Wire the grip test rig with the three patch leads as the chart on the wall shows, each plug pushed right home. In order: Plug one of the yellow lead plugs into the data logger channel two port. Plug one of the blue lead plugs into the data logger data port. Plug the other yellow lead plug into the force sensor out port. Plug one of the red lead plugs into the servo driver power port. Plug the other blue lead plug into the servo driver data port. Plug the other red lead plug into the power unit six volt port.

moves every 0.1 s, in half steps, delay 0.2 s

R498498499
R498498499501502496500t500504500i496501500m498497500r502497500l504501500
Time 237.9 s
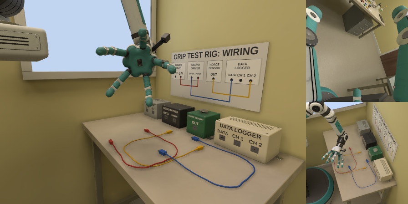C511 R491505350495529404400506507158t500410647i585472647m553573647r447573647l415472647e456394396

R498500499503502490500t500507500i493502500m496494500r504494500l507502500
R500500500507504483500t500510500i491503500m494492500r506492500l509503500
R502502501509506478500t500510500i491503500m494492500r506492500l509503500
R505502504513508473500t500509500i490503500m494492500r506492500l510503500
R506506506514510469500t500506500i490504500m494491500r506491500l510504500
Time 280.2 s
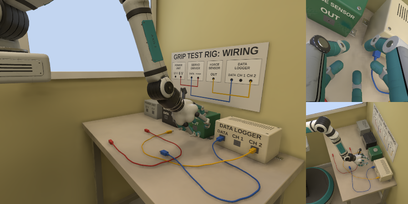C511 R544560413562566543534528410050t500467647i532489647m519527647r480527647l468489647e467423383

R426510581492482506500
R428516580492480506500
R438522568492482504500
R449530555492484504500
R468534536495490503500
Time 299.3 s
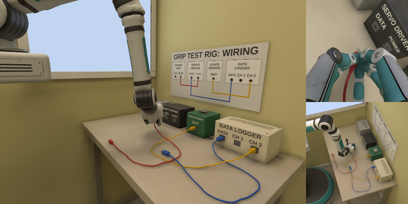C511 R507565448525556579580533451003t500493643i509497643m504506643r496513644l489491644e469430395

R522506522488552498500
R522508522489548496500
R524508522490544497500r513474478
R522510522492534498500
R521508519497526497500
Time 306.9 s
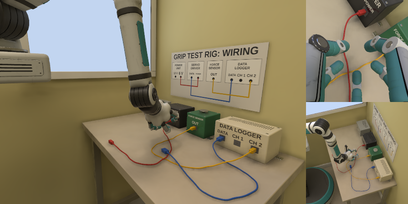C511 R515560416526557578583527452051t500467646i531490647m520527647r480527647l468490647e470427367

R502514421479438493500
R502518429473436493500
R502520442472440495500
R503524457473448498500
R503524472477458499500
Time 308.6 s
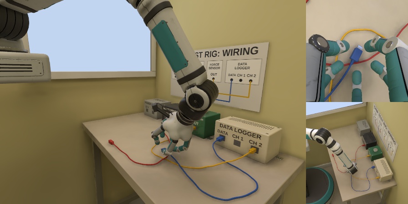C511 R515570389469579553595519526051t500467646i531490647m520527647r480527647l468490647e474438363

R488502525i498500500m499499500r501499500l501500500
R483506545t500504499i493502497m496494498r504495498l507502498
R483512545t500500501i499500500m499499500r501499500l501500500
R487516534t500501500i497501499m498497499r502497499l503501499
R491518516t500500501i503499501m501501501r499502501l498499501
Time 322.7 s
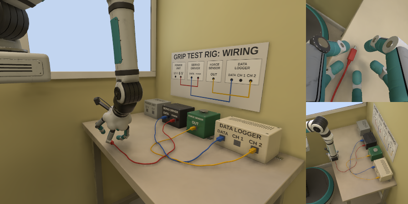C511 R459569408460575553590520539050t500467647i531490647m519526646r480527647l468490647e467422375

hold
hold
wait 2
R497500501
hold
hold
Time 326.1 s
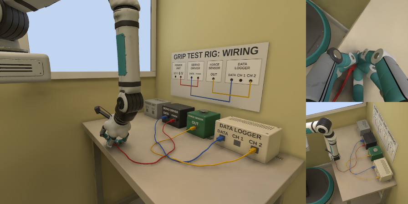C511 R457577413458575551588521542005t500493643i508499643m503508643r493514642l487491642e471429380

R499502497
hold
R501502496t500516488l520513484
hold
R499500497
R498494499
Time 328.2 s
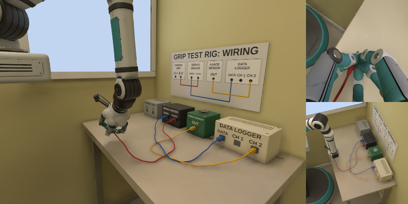C511 R458565415463574556592522532004t500493642i508499643m502508642r493514642l488490642e464418379

R522490581503558505500
R526492595501556503500
R529496600500554500500
R530498602499550496500
R532498605498546493500
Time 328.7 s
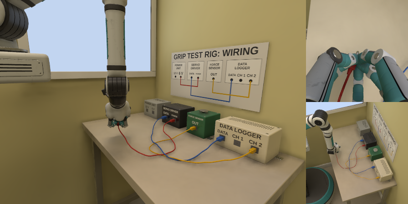C511 R464563435491572568595526484004t500493642i508499643m502508642r493514642l488490642e461416393

R531500607499544491500
R533502607502544488500
R535506608504546487500
R537506608506548487500
R539510609508550488500
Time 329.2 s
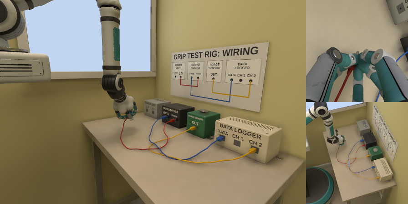C511 R474564463524572565582520447004t500493642i508499643m502508642r493514642l488490642e449418419

R539510607512550489500
R539514594514548490500
R538514579515544492500
R530514556512536495500
R524512535509524497500
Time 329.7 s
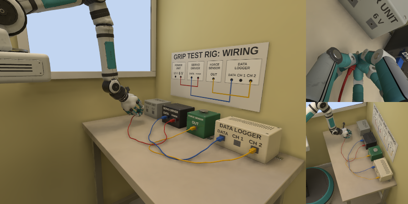C511 R485567490556563553554520418004t500493642i508499643m502508642r493513642l488490642e436429440

R513506517505512497500
R503502505503504499500
hold
R499498497
hold
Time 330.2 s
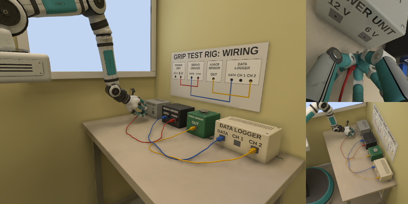C511 R489570497565559547541524412004t500493642i508499643m502508642r493513642l488490642e434434444

hold
R501496496
hold
R501498496
hold
R501498498
hold
R506496502
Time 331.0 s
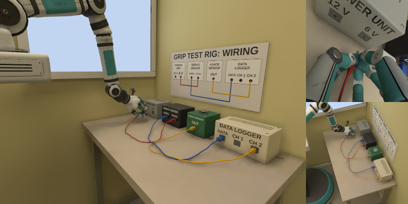C511 R490569497565559547541524412004t500493642i508499643m502508642r493513642l488490642e434434444

R516496509498502499500
R525498514496502499500
R528498517
R524498516498500499500
R517496512
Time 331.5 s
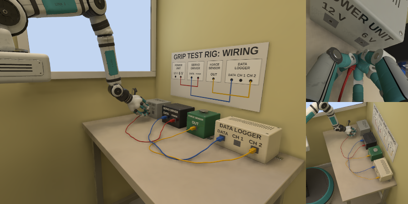C511 R494569500566560546541523411004t500493642i508499643m502508642r493513642l488490642e435435443

R513496506
R510498503
R508498502
R508498502
Rl518514485
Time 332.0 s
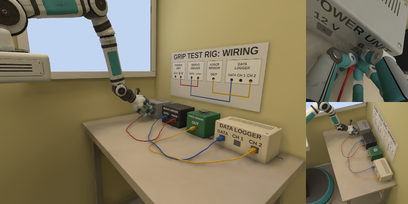C511 R497569502566560545541522411004t500493642i508499643m502508642r493513642l488490641e436436443

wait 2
R508498502t500519485i470508473m485474474r514477480l523516480
R511498506t500520484i469508471m484473472r515476478l524516478
R515498507
R517498507i469508471
R518498510
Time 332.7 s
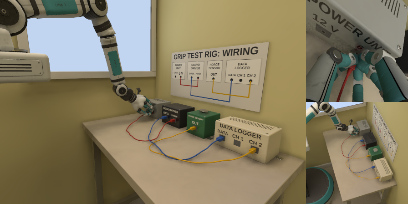C511 R498569503566560545541522411004t500493642i507500643m502508642r493513641l489490641e437437443

R518500510
hold
R513500506
hold
hold
R508500502
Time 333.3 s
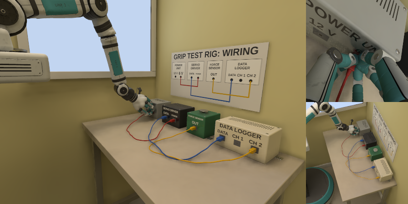C511 R499569504566560545541522411004t500493642i507500642m501508642r493513642l489490641e437437443

R503500499
R499500497
R496500494
hold
hold
R499500496i470508472l523516479
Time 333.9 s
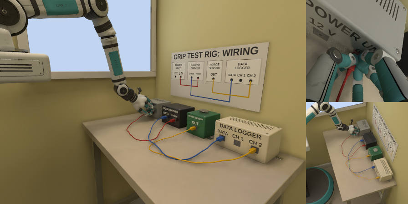C511 R499569504566560545541522411004t500493642i507500642m501508642r493513641l489490641e437437443

R501500498500500500500t500510492i480504483m491482484r510483487l515512488
Rt500490501i504497498m505502499r498499499l496505500
R499500496t500477504i522491503m516517504r489512504l482500505
R497498495i525490504m517519505r488513505l479499505
R496496494t500482504i527490506m514516505r488513505l480498505
R490492493i526491505r495506502l488500502
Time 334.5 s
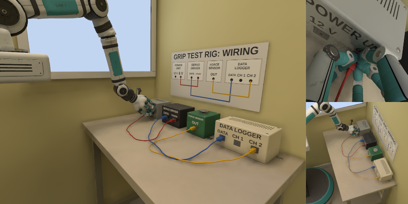C511 R499570503566560545541522411024t500479644i513496641m509515643r488518643l481490644e437437443

R487490489i524492505l497501501
R492492493i520493503l501501500
Ri514495503l503500500
hold
Ri509497503
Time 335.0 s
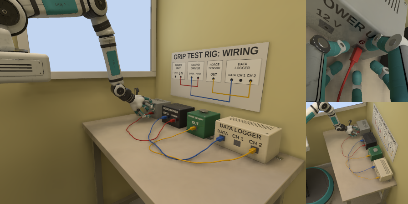C511 R496569501566560545541522411050t500467647i536488646m519526647r480527647l467490647e436436443

R501490498i508497503
R494474494i507498503
R483454486499498502500i506498503
R464442474494492511500i503500502
R446436460489484522500i494502499
R434428450483476532500i490503498
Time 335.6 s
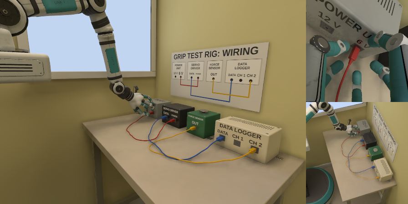C511 R493563499565561546542522412050t500467647i542486649m519526647r480527647l469490647e433426440

R431424446478470535500i491503498
R441434454476472528500
R457452465477476520500i497501499
R473470479483482513500
R487482488489490509500
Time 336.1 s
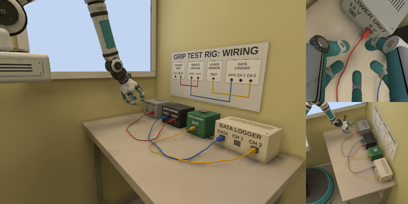C511 R476547487537582544556519419050t500467647i533489647m519526647r480527647l469490647e427403423

R494492494492496504500
R497496497497498501500
R499498497
hold
hold
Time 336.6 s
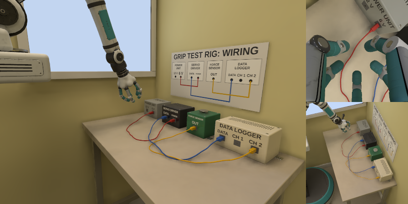C511 R473544485530586540560515422050t500467647i532490647m519526647r480527647l469490647e426400420

hold
hold
hold
hold
hold
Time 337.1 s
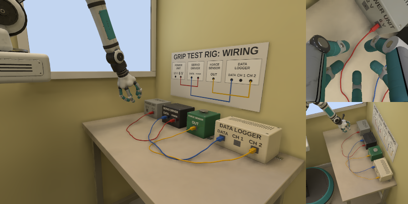C511 R474544485530586540560516422050t500467647i532490647m519526647r480527647l469490647e426400420

hold
hold
hold
hold
hold
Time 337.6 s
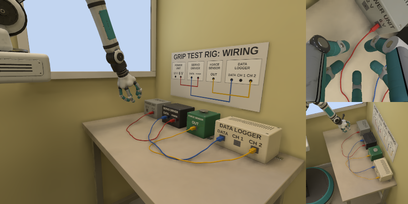C511 R474544485530586540560516422050t500467647i532490647m519526647r480527647l469490647e426400420

done
